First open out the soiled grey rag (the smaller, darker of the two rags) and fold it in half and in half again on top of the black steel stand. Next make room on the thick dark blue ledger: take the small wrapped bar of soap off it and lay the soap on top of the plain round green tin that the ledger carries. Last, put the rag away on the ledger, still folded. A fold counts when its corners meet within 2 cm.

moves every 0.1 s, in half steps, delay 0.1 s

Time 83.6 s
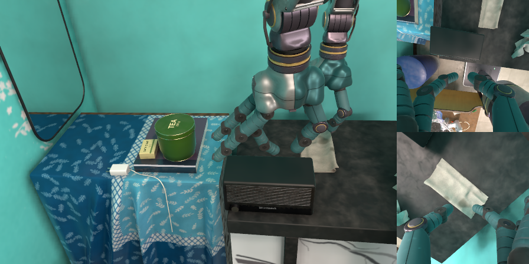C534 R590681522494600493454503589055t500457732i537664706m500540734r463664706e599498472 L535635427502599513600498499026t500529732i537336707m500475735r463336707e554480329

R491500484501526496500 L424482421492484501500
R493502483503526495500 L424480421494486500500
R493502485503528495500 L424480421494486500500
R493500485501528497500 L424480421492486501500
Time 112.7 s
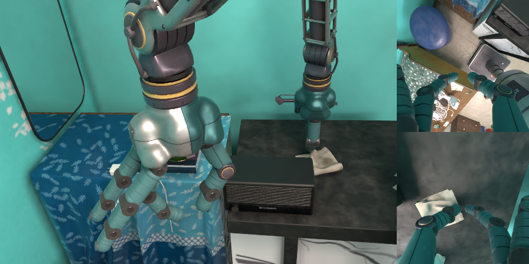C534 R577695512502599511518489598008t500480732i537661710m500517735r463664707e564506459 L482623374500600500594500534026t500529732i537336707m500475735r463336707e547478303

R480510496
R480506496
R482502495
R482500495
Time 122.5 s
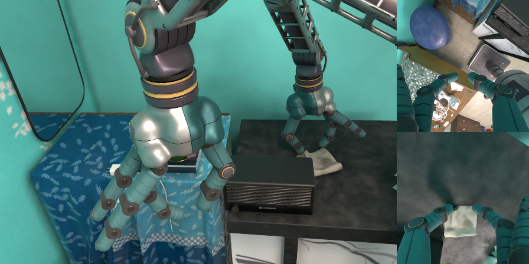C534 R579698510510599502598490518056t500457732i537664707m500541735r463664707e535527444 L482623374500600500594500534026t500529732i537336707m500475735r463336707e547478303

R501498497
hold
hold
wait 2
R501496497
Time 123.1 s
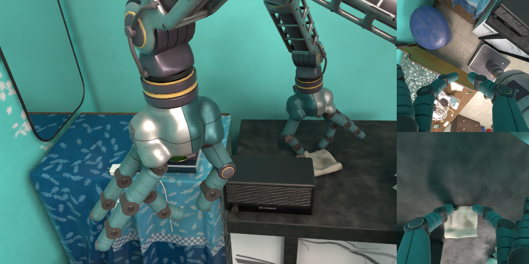C534 R579698510510599502598490517055t500457732i537664706m500541735r463664707e536527444 L482623374500600500594500534026t500529732i537336707m500475735r463336707e547478303

R499498496
R496498495
R492498494t500499500
R490498495
R490498495
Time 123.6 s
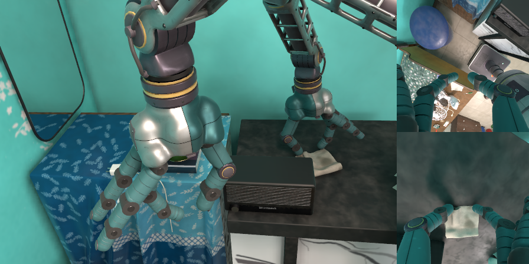C534 R577698509510599502598490517055t500457732i537664706m500541735r463664707e535527443 L482623374500600500594500534026t500529732i537336707m500475735r463336707e547478303

R492498494
R494498494t500498500
hold
hold
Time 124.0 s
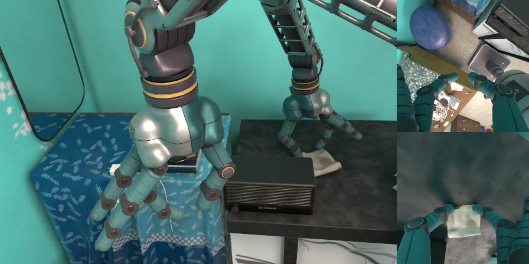C534 R575698509510599502598490517056t500457731i537664706m500541735r463664707e534527442 L482623374500600500594500534026t500529732i537336707m500475735r463336707e547478303

hold
R499474498
R498452501
R499444509500496506500
R499454515497492511500t500500501
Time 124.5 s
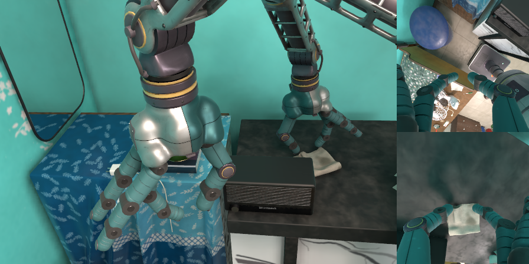C534 R575693509510599503598490517056t500456732i537664706m500541735r463664707e535524440 L482623375500600500594500534026t500529732i537336707m500475735r463336707e547478303

R504468524496492514500t500501500
R501478523495492512500t500501500
R502488512497496509500
R500492500499498504500
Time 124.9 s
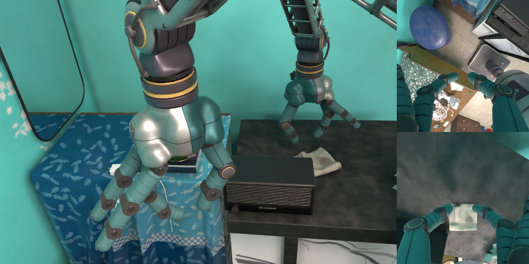C534 R574687514501600500597499524056t500456732i537664706m500541735r463664707e544516446 L482623375500600500594500534026t500529732i537336707m500475735r463336707e547478303

hold
hold
hold
hold
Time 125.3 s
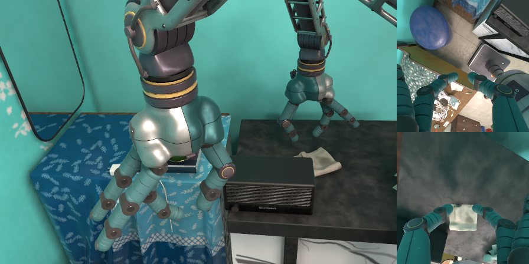C534 R574686513500600500597500524056t500456732i537664706m500541735r463664707e545515446 L482623374500600500594500534026t500529732i537336707m500475735r463336707e547478303

R506498498503496501500t500506500m500494500e501502502 L509498520504506499500t500496500m500505500
R510498497508490504500t500511500m500488500e512488505 L517500545506514498500
R517500493514482506500t500512500m500487500 L525502572508520499500m500506500
R520500491517478507500t500512500m500487500 L528504588510524499500t500496501m500505500
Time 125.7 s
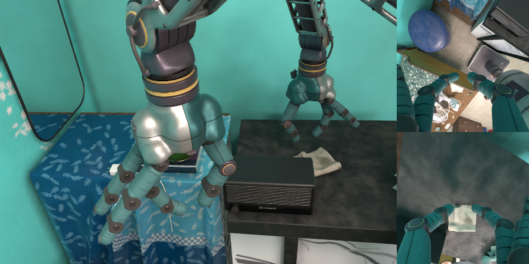C534 R575687514498600504596501529042t500463732i537664706m500533735r463664707e549512448 L484623381501600502596498528019t500526732i537336707m500479735r463336707e546479306

R524498490517478507500t500512500m500487500e582448539 L531504589510524499500t500496501m500504500
R520496491515480508500t500512500m500494500e577458536 L526504580511522501500t500495500
R519498488515482508500t500505500m500494500e541482523 L524502576513520500500t500497499m500505499r500501501
R520500485514480506500t500505500m500496500e496508506 L524504576512522498500t500497500m500501500r500499500
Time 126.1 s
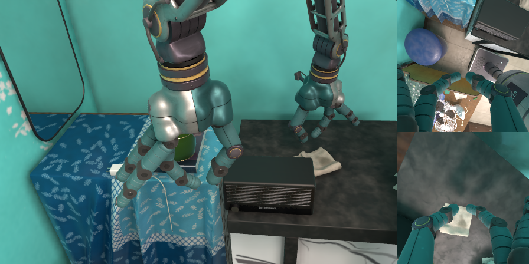C534 R579688513492598515589501545016t500477732i537664706m500521735r463664707e563503454 L489625400502600508599497511010t500521732i537336707m500483735r463336707e542483312

R521500487514478506500t500502499i500498501m500494498r500499501 L521504579512522498500
R522502491517476507500t500502500i500499500m500498499r500501500 L525504591514524498500t500499500m500498500
R525504494520476508500t500502499i500500501m500496498r500499500 L529504598515526500500r500501501e469536533
R527504493520474508500t500506498i500495504m500491497r500494505 L532504601515526500500
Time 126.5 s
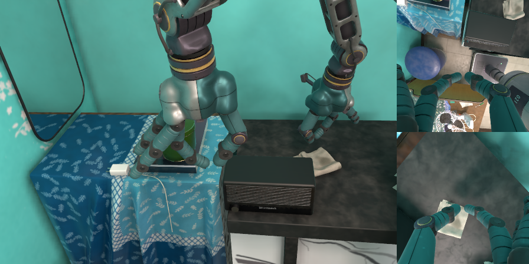C534 R583688511483596524580499559008t500479732i537663707m500516734r463665706e555510454 L494626418506599515600495493007t500519732i537336707m500484734r463336707e537489320

R527504493520474508500t500501500i500501500m500500501r500499500 L532504601515526500500
R527504491520476508500t500503499i500497503m500497499r500503497 L532504601516526497500
R525504492520476508500t500498501i500503497m500506502r500509492 L532506601516528497500
R518506492515480508500t500499501 L534512598516528499500
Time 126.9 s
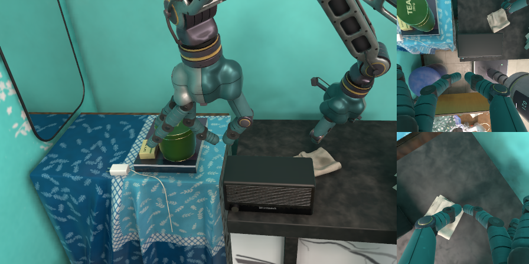C534 R587689511473590534568493573002t500482731i537662709m500512733r463656714e550523459 L501628440511597521596494473008t500519732i537336707m500483734r463336707e532497330

R515510493511486507500i500503497 L539516597516528499500
R506516494r500506494 L544522593516526499500
R504522494r500506494 L548526590516526499500
R501522496 L550534585516526499500
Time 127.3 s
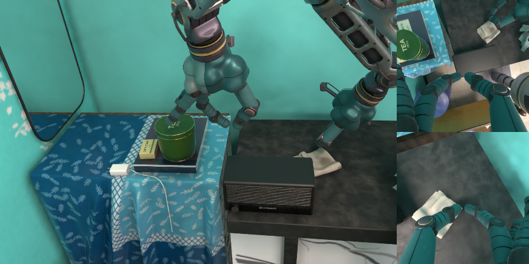C534 R589692510467587537561490578007t500481732i537664706m500516734r463659711e549532465 L510632461518595526588496453008t500519732i537336707m500483734r463336707e528508341

R501522496 L555538581516526499500
R501512497 L559542578516526499500
R503502497 L562546575515526500500e483572552
L561548573515526500500
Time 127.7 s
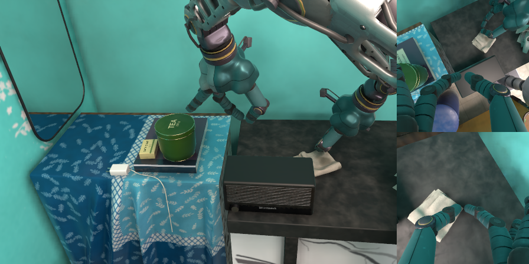C534 R589697510466587537562491578007t500481732i537664706m500516734r463659711e548536467 L521641479525592530577500436008t500519732i537336707m500483734r463336707e525521352

L561548573516526499500
L561550571516526499500
L562552568516526499500
L558554557514520498500
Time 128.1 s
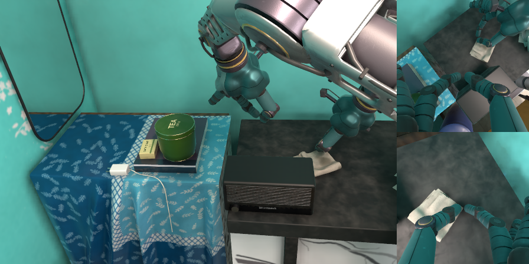C534 R589696510467587537562491578007t500481732i537664706m500516734r463659711e548536467 L532650492532590531564504423008t500519732i537336707m500483734r463336707e525533361

L551556542510514499500
L545554530509506501500
L542554520
L542556512
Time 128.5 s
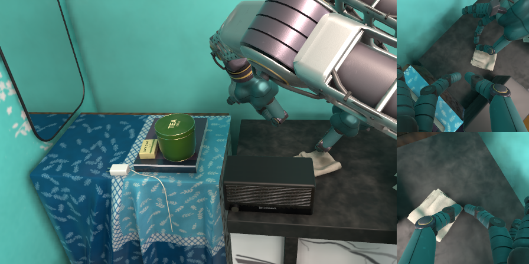C534 R589697510467587537562491578007t500481732i537664706m500516734r463659711e548536467 L545663504537587532553508416008t500519732i537336707m500483734r463336707e527547372

L538560507
L537562505
L535560505
L537558505
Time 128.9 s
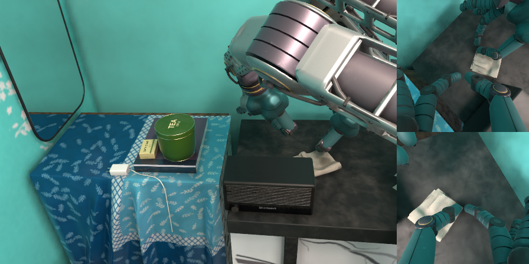C534 R589697510467587537562491578007t500481732i537664706m500516734r463659711e548536467 L552676506537587533554509416008t500519732i537336707m500483734r463336707e530553376

L537558503
L534552502
L528542502
L516522499500500500500
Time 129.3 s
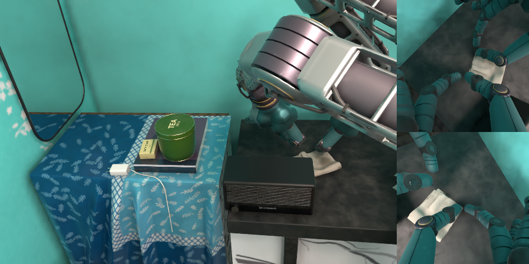C534 R589697510467587537562491578007t500481732i537664706m500516734r463659711e548536467 L559688508537587533554509416008t500519732i537336707m500483734r463336707e532559380

L508506498
hold
hold
R501498497 L508508498
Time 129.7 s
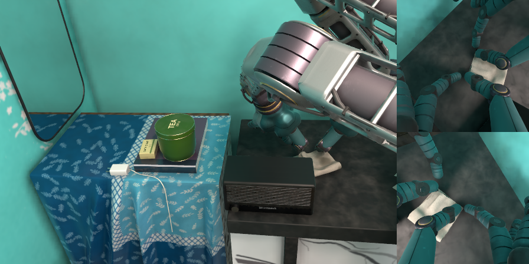C534 R589696510467587537562491578007t500481732i537664706m500516734r463659711e548536467 L561691508537587533554509416008t500519732i537336707m500483734r463336707e532560380

R501502497 L516518499
R501504497 L518524498
R502502499 L514518498
R501500497 L507514496
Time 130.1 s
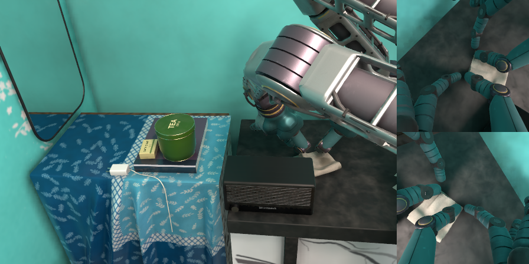C534 R589698510467587537562491578007t500481732i537664706m500516734r463659711e548537467 L563695508537587533554509416008t500519732i537336707m500483734r463336707e533563382

R501500497 L503510497
L501506497
hold
hold
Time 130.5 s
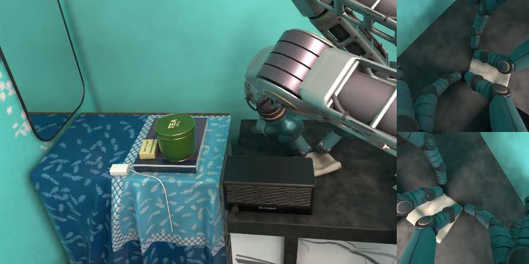C534 R589698510467587537562491578007t500481732i537664706m500516734r463659711e548538467 L563698508537587533554509416008t500519732i537336707m500483734r463336707e534564382

hold
R501498497
R501500497 L504498499
Rt500499501 L504500499
L504502499
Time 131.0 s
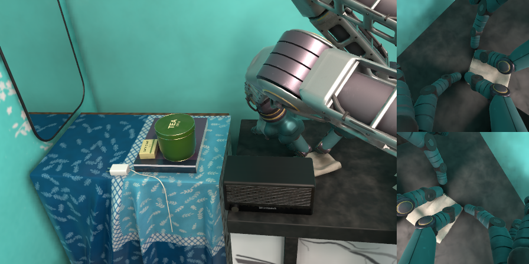C534 R589698510467587537562491578007t500481731i537664706m500516734r463659711e548538467 L564698508537587533554509416008t500519732i537336707m500483734r463336707e534564382

L502502499
R502500499
Rt500498501 L499500498
L495500497
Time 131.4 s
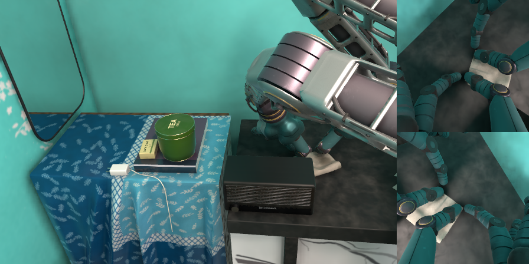C534 R589698510466587537562491578007t500481732i537664706m500516734r463659711e548538467 L564699508537587533554509416008t500519732i537336707m500483734r463336707e534565383

L491502497
L490502495
L490504495
L488504495t500501501
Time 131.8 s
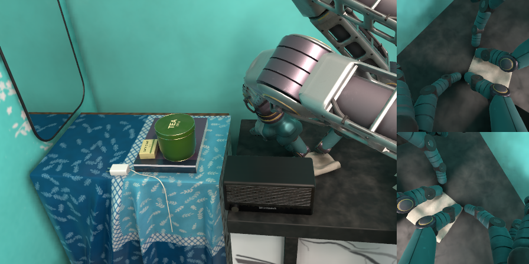C534 R589698510466587537562491578007t500481732i537664706m500516734r463659711e548538468 L562699508537587533554509416007t500519731i537336707m500483734r463336707e533566382

L488504495
R502502499t500498500 L490506495
L494506494
Lt500501501
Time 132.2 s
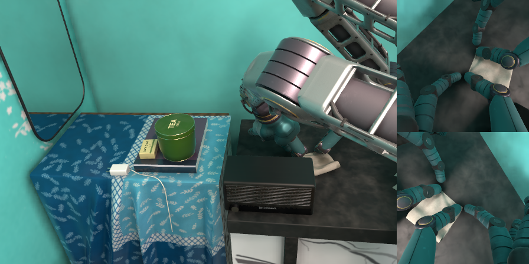C534 R589698510466587537562491578008t500480732i537664706m500516734r463659711e548538468 L561699508538587533554508416007t500519732i537336707m500483734r463336707e533567382

Rt500498501 Lt500502501
L496506495
Rt500499501
L498496494
L500478494
L495460497
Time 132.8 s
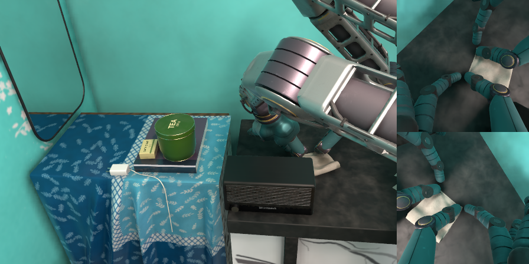C534 R589698510466587536562491578008t500480732i537664706m500516734r463659711e548538468 L560698507537587533554508416009t500520732i537336707m500483734r463336707e532566381

Rt500499501 L485448500
R503500497 L475450502t500499499
R501500497 L470458503
L476470504
